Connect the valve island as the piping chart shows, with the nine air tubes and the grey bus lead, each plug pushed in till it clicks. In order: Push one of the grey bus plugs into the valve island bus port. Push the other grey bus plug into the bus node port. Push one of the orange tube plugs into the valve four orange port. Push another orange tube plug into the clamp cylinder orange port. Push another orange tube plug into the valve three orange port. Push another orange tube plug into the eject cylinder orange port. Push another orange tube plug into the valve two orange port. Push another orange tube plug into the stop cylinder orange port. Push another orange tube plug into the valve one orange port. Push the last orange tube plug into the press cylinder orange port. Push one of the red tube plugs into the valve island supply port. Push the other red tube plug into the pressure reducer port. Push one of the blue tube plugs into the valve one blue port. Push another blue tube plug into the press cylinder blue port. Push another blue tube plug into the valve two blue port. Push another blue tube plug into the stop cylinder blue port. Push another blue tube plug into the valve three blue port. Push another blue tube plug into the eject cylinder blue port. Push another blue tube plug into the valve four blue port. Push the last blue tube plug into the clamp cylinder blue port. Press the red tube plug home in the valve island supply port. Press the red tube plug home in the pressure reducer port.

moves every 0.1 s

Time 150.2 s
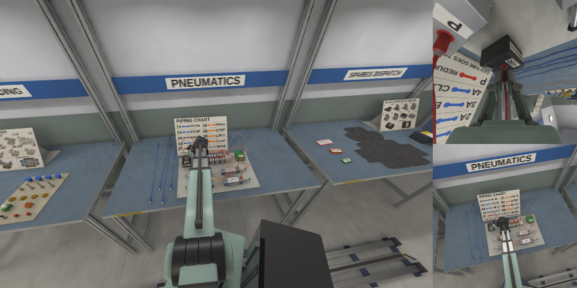C541 R447690438447582523458499409010e478641399

R499500500
R500503500
R500505500
R500506501
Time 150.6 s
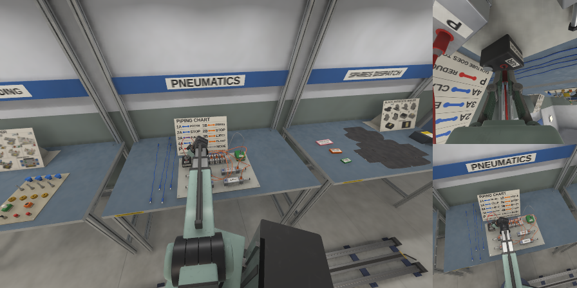C541 R447691438447582524458499409010e478641400

R500506501
R500505500
hold
hold
hold
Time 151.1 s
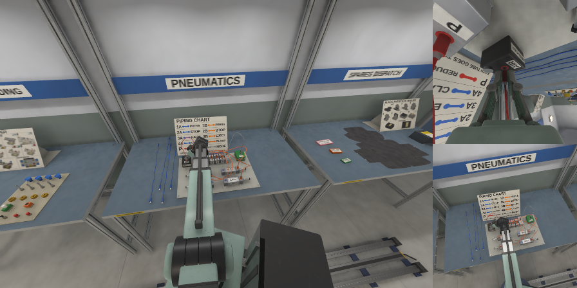C541 R447692439447582524458499409010e478642400

R500506499
R500510499
R500512499
R500513499
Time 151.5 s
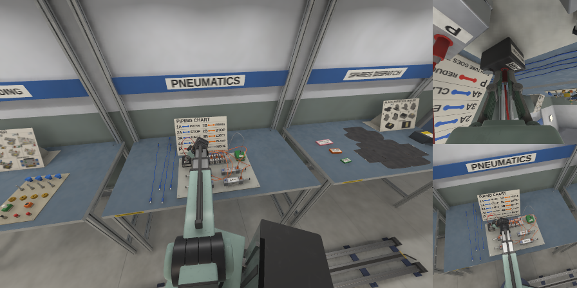C541 R447693439447581524458499409010e478643400

hold
hold
R499504499
R499500499
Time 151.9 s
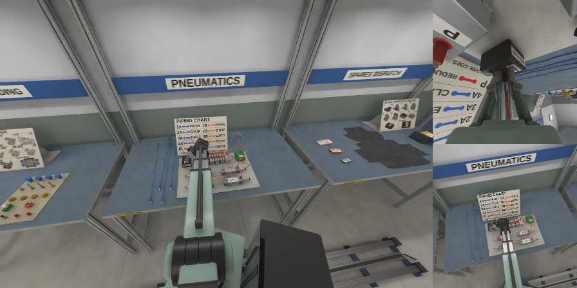C541 R447694439446581525458499409010e479644400

R499499499
hold
hold
hold
hold
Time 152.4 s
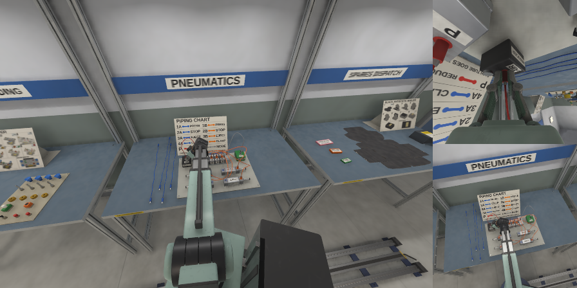C541 R447694438448582524458499409010e478643399

R500499499500500500514
hold
hold
hold
